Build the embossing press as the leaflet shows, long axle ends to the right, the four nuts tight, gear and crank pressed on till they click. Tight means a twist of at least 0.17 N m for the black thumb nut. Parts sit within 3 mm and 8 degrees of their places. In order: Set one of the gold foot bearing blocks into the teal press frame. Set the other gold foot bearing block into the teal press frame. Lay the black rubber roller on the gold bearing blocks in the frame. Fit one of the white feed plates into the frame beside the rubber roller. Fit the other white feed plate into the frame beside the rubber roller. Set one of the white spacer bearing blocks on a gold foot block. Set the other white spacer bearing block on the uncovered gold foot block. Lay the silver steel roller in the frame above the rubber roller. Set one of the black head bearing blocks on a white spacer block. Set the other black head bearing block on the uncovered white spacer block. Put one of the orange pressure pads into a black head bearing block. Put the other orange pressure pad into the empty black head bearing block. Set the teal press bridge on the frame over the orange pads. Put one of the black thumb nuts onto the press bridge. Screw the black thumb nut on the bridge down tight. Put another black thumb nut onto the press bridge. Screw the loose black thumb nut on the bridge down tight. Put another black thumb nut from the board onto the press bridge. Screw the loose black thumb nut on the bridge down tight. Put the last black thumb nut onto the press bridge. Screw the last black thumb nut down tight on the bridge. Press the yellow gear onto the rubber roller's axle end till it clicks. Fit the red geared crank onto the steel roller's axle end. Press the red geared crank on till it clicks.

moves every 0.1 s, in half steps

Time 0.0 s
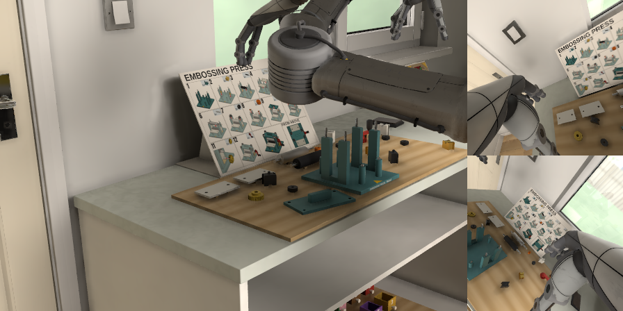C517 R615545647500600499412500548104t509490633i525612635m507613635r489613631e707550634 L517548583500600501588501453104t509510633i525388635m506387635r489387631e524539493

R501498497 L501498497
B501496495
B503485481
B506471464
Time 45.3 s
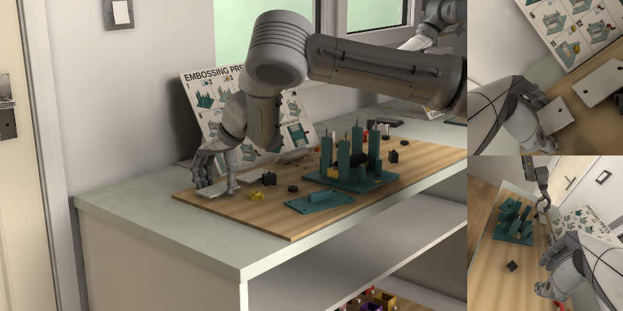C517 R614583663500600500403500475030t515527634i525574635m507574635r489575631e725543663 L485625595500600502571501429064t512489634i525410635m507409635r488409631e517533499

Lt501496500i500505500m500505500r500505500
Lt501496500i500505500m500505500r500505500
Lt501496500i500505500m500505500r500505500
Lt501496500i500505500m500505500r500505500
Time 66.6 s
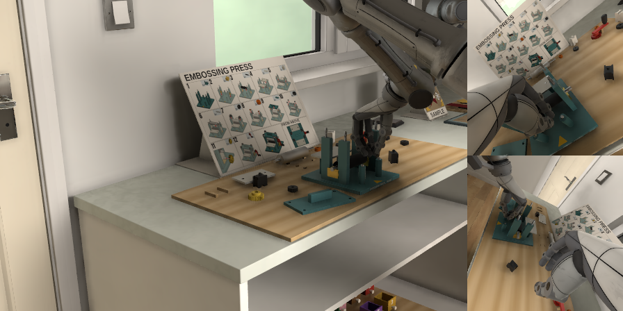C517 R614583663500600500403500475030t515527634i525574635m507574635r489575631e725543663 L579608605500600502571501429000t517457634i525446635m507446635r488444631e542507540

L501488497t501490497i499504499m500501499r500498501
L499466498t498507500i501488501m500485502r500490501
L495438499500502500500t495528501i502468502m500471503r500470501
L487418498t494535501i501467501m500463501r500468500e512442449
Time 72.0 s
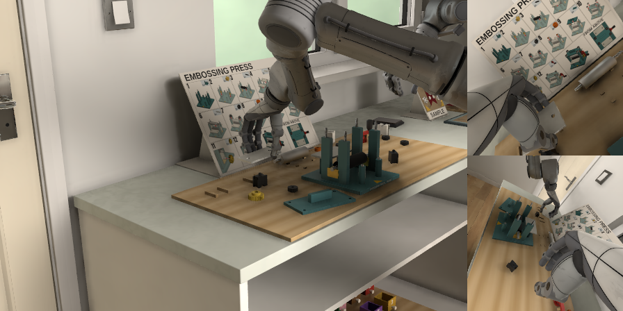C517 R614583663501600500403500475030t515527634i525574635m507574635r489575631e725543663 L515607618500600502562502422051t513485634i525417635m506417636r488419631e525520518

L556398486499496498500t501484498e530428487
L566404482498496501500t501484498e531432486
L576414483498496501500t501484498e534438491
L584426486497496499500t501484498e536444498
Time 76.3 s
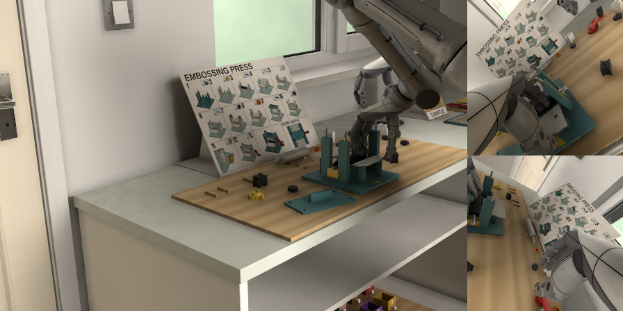C517 R593598682494600505400495498032t515527634i525574635m507575635r489576631e710553668 L581608606491600496569504428057t512488634i525415636m507414636r488417631e550504547

R428546559510526508500 L475428477499512498500t500502500r500492500e483450427
R427544557510526508500 L455428466501524497500t500499500e459460394
R429546558511524507500 L435436459502532496500e440480370
R433542555510522506500 L424450454502534496500e437496361
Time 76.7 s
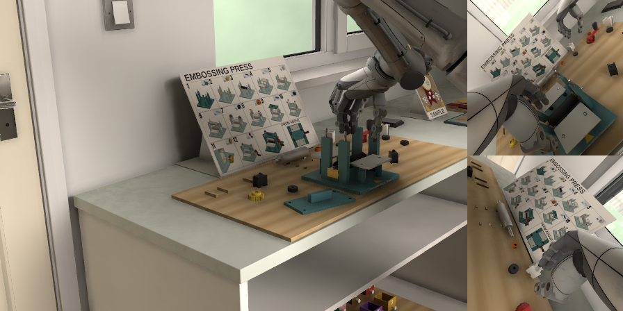C517 R578608696492599511402490516032t515527634i525575635m507575635r489576631e696562670 L569593600492600499554503416062t512488634i525410636m507410635r488410631e542496525

R442538548508520507500 L425460451501534497500
R457526534507516505500 L425468451500536496500
R475518524506512503500 L425474451500536496500
R486508513 L424482449501534497500
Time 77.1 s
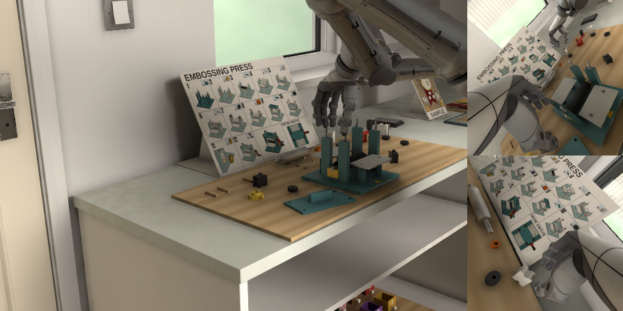C517 R569613703491598515404488525032t515527634i525575635m507575635r489576631e685569669 L555588591495600500533502405062t512488634i525410636m507410635r488410631e533498495

L424486449501534497500e484530393
L421490451500536496500e487538406
L417492453498536497500e492536423
L419490452498536497500e502520441
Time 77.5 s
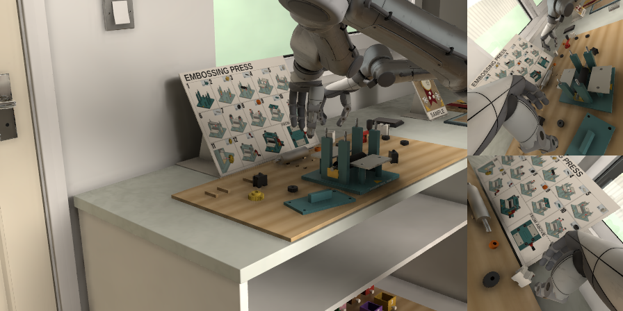C517 R569614704491598516404487526032t515527634i525575635m507575635r489576631e684569669 L534586579499600501503501400062t512488634i525410636m507410635r488410631e530506473

L422486450499534498500
L431482453499532498500
L440484456496530498500
L456490468497526499500
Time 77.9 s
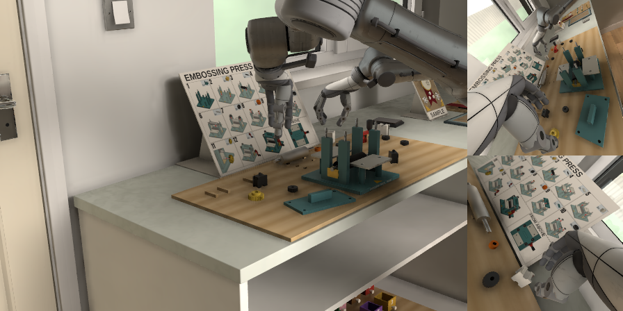C517 R569614704491598516404487526032t515527634i525575635m507575635r489576631e685569669 L520583570501600502480503402062t512488634i525410636m507410635r488410631e530511462

L471494478497518499500
L486496487
hold
L503498501498502501500
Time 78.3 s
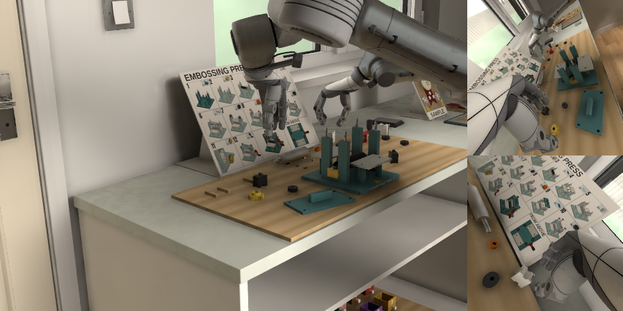C517 R569614704491598516404487526032t515527634i525575635m507575635r489576631e685569669 L517582568502600501474502403062t512488634i525410636m507410635r488410631e530513461

L503498501
hold
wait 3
R503498501
hold
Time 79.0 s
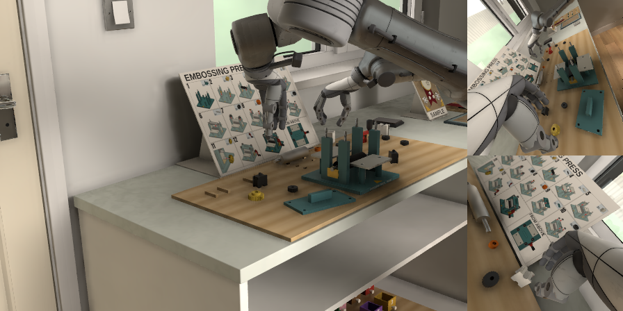C517 R569614704491598516404487526032t515527634i525575635m507575635r489576631e685569669 L517582568502600501474501404062t512488634i525410636m507410635r488410631e529513462

hold
hold
R498508485
R496518473
R496524473
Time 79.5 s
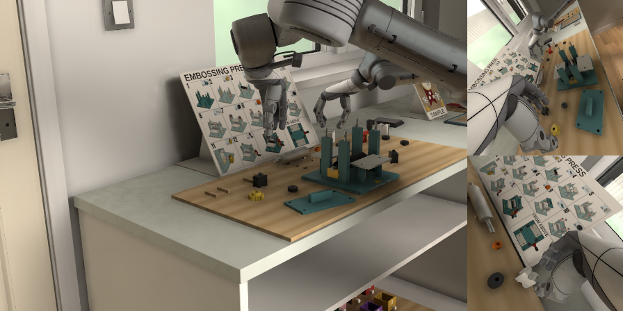C517 R568615702491598516404487526032t515527634i525575635m507575635r489576631e685571669 L517582568502600501474501404062t512488634i525410636m507410635r488410631e529513462

R500526479
R503526489
R503522494
R502512496
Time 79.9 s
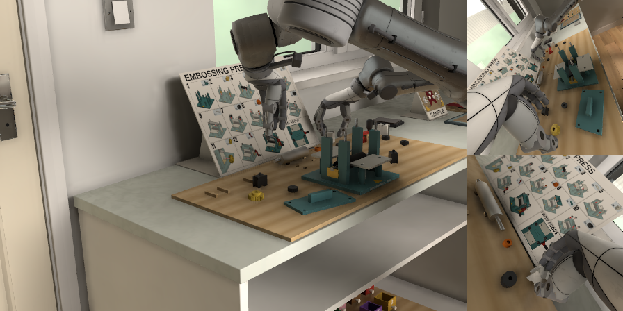C517 R568622698491598516404487526032t515527634i525575635m507575635r489576631e685575668 L517582568502600501474501404062t512488634i525410636m507410635r488410631e529513462

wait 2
Rt500502500i500499500m500498500r500498500
Rt501505500i500496500m500495500r500495500
Rt501508500i500492500m500491500r500492500
Rt502510500i500490500m500489500r500490500
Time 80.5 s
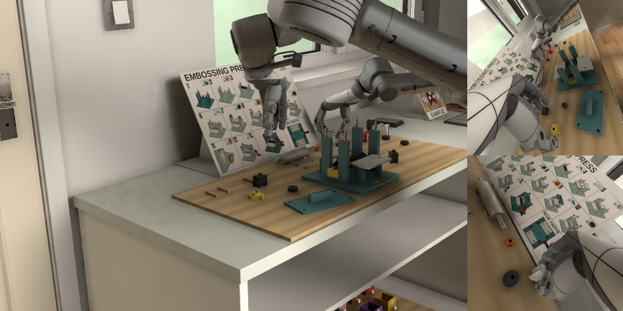C517 R568622698491598516404487526023t515531634i525571635m507570635r489571631e685575668 L517582568502600501474501404062t512488634i525410636m507410635r488410631e529513462

Rt501503500i500496500m500495500r500495500
Rt500499500r500495500
Rt500505498i499498499m499499499r500496500
Rt501511496i499495498m499497498
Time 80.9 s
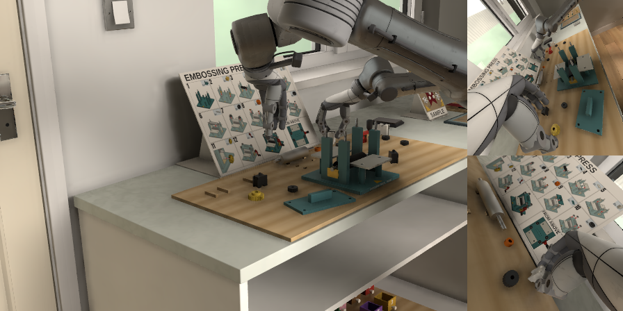C517 R568622698491598516404487526017t516533634i525567635m507566636r489563631e685575668 L517582568502600501474501404062t512488634i525410636m507410635r488410631e529513462

Rt501515496i499493498m499496498
Rt501513496m500496498
Rt501512497i499493498
Rt500512497i499492498
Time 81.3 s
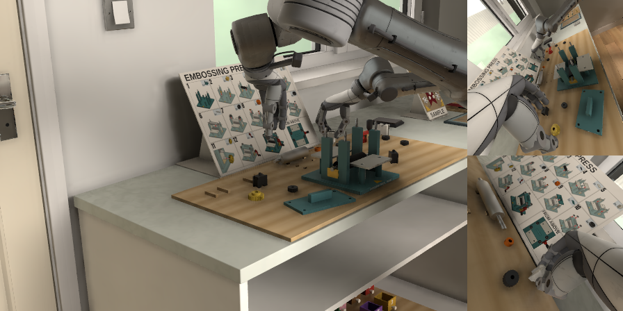C517 R568622698491598516404487526015t516535634i525566635m506566635r489561631e685575668 L517582568502600501474501404062t512488634i525410636m507410635r488410631e529513462

Rt500512497
R502494499t500512496m500495498
R505478497500498500500t500512496
R507456492500494500500t500512496
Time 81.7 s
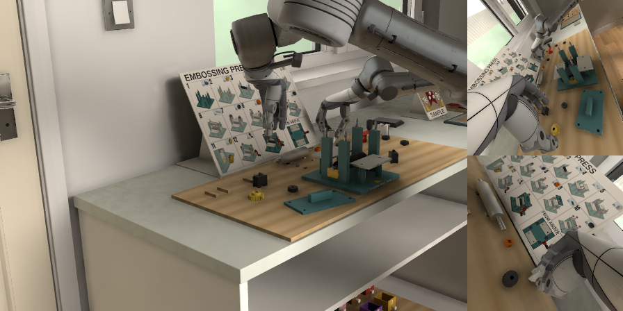C517 R568621698491598516404487525015t516535634i525566635m507566635r489561631e685574668 L517582568502600501474501404062t512488634i525410636m507410635r488410631e529513462

R506432478499488498500t500512496
R506416462500480496500t500512496e501442506
R505408453499474494500t500512496e500434504
R506408448498472492500t500512497e493434504
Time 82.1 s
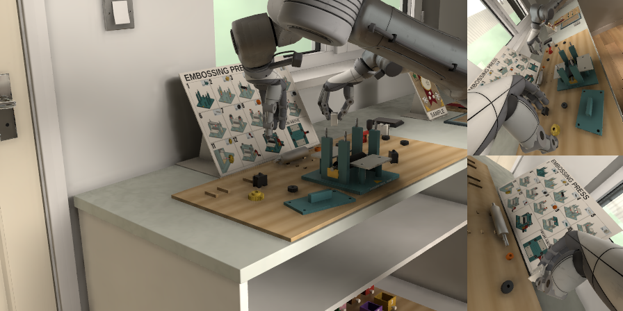C517 R569604691491598515401489512015t516535634i525566635m507566635r489561631e687563669 L517582568502600501474501404062t512488634i525410636m507410635r488410631e529513462

R509412439497470490500t500512497
R510416429498468489500t500512497
R511428420499466491500t500512496
R514442413499464491500t500512496
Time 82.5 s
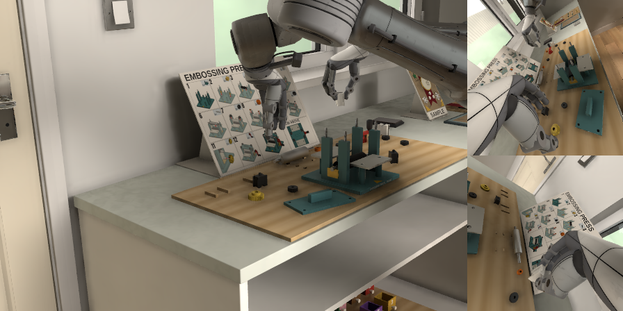C517 R571587676494599513401496488015t516535634i525566635m507566635r489561631e687551669 L517582568502600501474501404062t512488634i525410636m507410635r488410631e529513462

R515454408498462489500t500512496
R513466404500464488500t500512496
R514476401501464490500t500512497
R518484399501464490500t500512497
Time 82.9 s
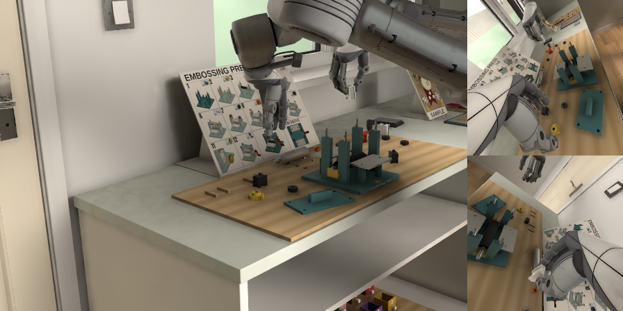C517 R574580656498599513408503462015t516535634i525566635m507566635r489561631e684546669 L517582568502600501474501404062t512488634i525410636m507410635r488410631e529513462

R518494397501464490500t500512497e469486495
R516500393503464489500t500512496e466488494
R515502391504462491500t500512496e459494494
R514508397504464491500t500512496e457498493
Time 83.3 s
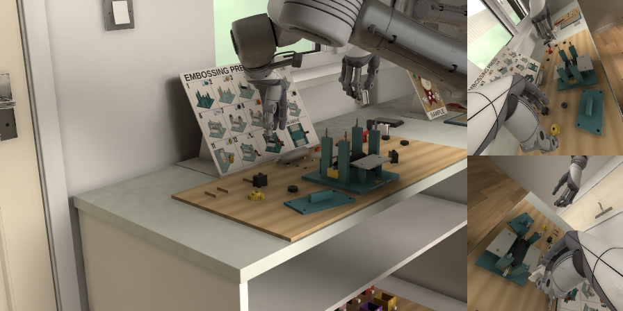C517 R578579633501599516422511438015t516535634i525566635m507566635r489561631e678544668 L517582568502600501474501404062t512488634i525410636m507410635r488410631e529513462

R509524425503470494500t499512496e462510494
R505544458501478495500t499512497m500496499e473524497
R503548482500488496500t499512497e487528501
R501538497t499512497e494522501
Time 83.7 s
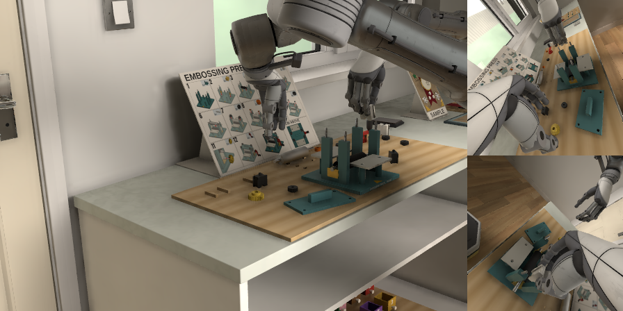C517 R579587622502598519434515426015t516535634i525566635m507566636r489561631e673547667 L516582568502600501474501404062t512488634i525410636m507410635r488410631e529513462

R501520502t499512496
Rt499512496
Rt499512496
Rt499512496
R502500499t499512496
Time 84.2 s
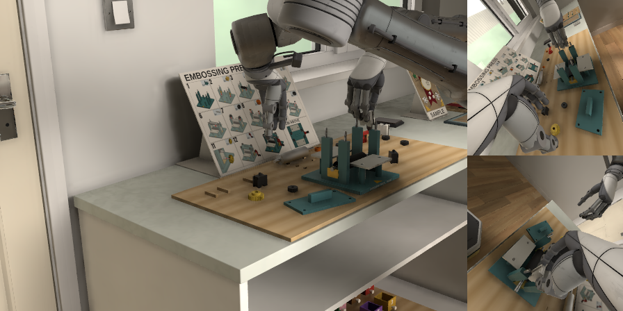C517 R579590622502598519434515426015t516535634i525566635m507566636r489561631e673548667 L517582568502600501474501404062t512488634i525410636m507410635r488410631e529513462

R497508499501500502500t499512496
R492514498503502501500t499512497
R493512500t499512497
R497506499t499512497
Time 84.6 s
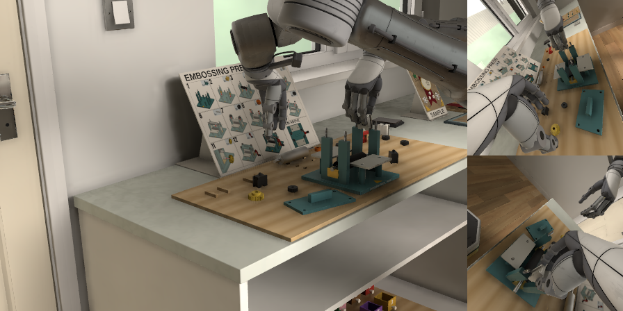C517 R577593622502598520434516427015t516535634i525566635m507566636r489561631e671549667 L516582568502600501474501404062t512488634i525410636m507410635r488410631e529513462

R503502501t499512496
R505500501t499512496
R505500501t499512496
R505500501t499512496m499495498
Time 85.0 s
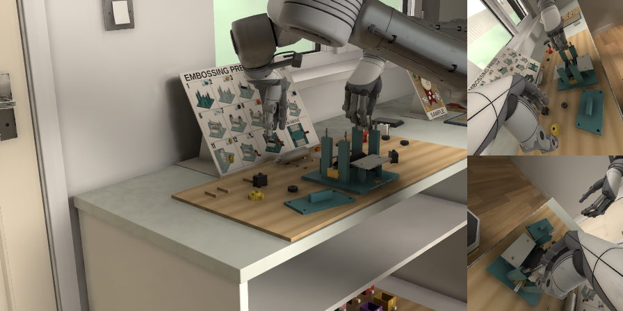C517 R577593622502598520433516427015t516535634i525566635m507566636r489561631e671550667 L517582568502600501474501404062t512488634i525410636m507410635r488410631e529513462

R504500502t499512497
Rt499512497
Rt499512496
Rt499512496
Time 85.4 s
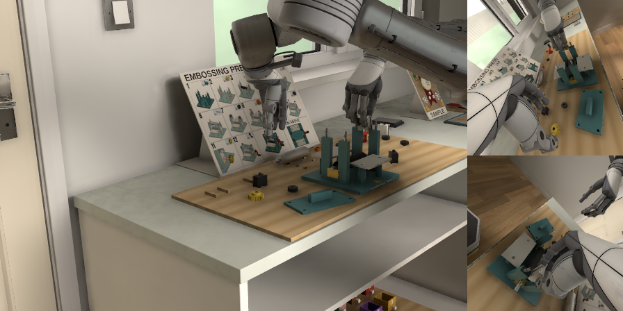C517 R577593623502598520433516427015t516535634i525566635m506566636r489561631e672550667 L517582568502600501474501404062t512488634i525410636m507410635r488410631e529513462

Rt499512496
Rt498512496
Rt498512496
R503500501t498512496
Rt498512496
Rt498512497
Rt498512497
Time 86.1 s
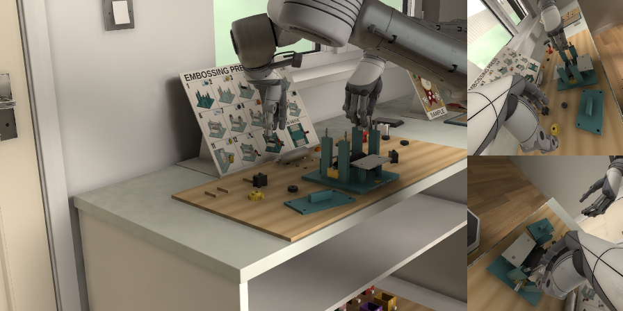C517 R577593623502598520433516427015t516535634i525566635m506566636r489561631e672550667 L517582568502600501474501404062t512488634i525410636m507410635r488410631e529513462

Rt498512497
R503498501t498512496
R502496499500502500500t498512496
R501496497t498512496
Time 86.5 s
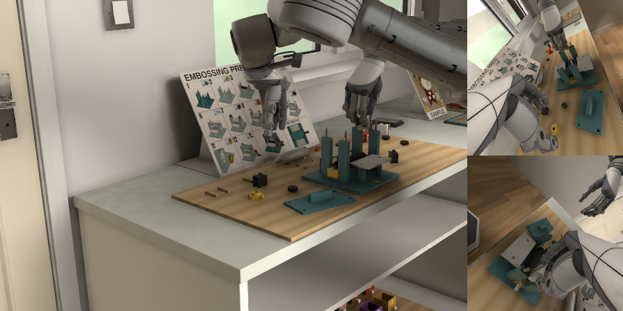C517 R577593623502598520433516428015t516535634i525566635m506566636r489561631e672550667 L516582568502600501474501404062t512488634i525410636m507410635r488410631e529513462

R503498498t498512496
R505500501t498512496
R506500503t497512496
R506498503t497512496
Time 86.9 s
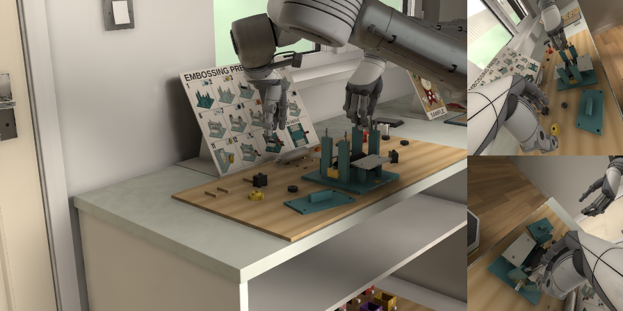C517 R578593623502598520433516428015t516535634i525566635m506566635r489561631e672550667 L517582568502600501474501404062t512488634i525410636m507410635r488410631e529513462

R505498501t497512496
Rt497512496
Rt497511496
Rt497511496
